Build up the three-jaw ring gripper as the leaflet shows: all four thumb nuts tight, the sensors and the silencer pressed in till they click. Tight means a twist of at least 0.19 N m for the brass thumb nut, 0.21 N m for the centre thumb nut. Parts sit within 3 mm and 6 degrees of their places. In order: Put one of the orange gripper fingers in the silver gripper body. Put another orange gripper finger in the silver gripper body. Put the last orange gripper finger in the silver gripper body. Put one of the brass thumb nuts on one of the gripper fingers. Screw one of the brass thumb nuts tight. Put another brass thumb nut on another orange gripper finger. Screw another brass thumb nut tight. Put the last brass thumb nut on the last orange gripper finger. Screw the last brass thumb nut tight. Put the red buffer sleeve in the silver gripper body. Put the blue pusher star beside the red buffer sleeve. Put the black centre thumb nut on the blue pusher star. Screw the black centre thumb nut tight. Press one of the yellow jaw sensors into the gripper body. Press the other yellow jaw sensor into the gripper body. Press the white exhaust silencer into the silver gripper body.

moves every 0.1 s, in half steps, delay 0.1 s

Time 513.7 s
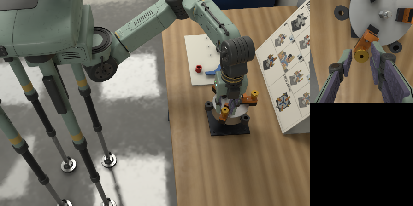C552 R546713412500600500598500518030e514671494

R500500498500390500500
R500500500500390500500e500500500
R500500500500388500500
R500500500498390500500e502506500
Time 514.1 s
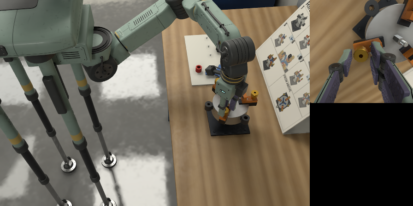C552 R546713412500600501558499582030e514671494

R500500500500390500500
R500500500500392500500e504510501
R502500500500392500500
R502500498500390500500e502504500
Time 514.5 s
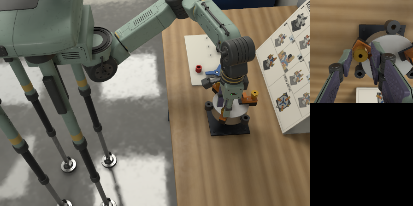C552 R546713412500600500484500599030e514671494

R500500500500390500500
R500500500500390500500e504506501
R500500500500412500500e504508501
R500500500500454500500
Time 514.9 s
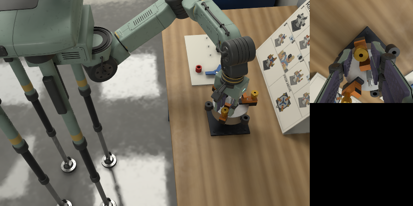C552 R546713412500600500419500559030e514671494

R500500500
hold
R500500500500502500483
hold
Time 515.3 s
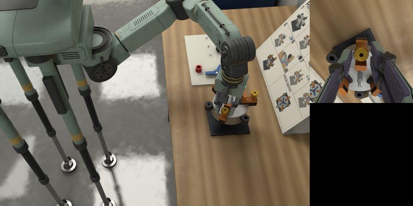C552 R547713412500600500409500542030e514671494

R500500500
hold
hold
hold
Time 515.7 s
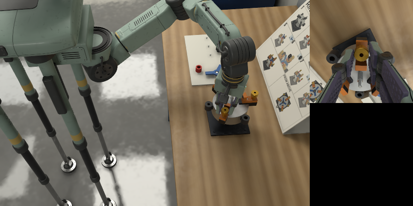C552 R547713412500600500409500542024e514671494

hold
hold
R500500500500522500500
R500500500500564500500
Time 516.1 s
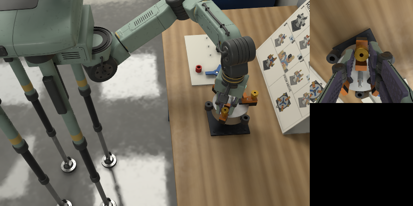C552 R547713412500600500409500542023e514671494

R500500500500596500500
R498500500500606500500e517536497
R498500500500608500500
R498500500500610500500e506516499
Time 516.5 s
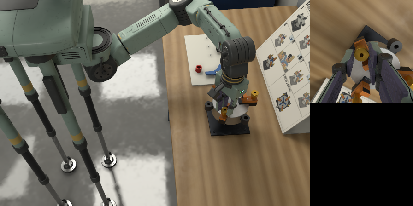C552 R547713412500600500447500584023e518678493

R498500502500610500500e500500502
R498500502500610500500e500502502
R498500502500610502500e497496504
R498500502500610502500e500500500
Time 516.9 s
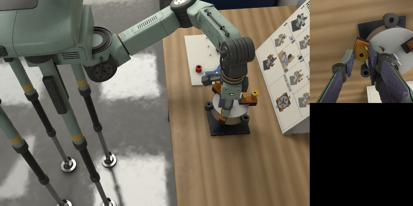C552 R547713411501600500521500598023e518680493

R497500504500610500500e500500502
R497500504500610500500e500500502
R497500504502610500500e500502500
R499500504502610500500e498494502
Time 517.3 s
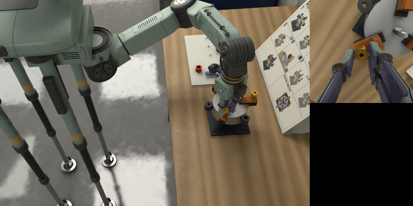C552 R546713411500600499584500555023e518680493

R499500504502610500500e500500500
R499500504502610500500e495492503
R499500504502610500500e498498502
R501500504502610500500e502506500
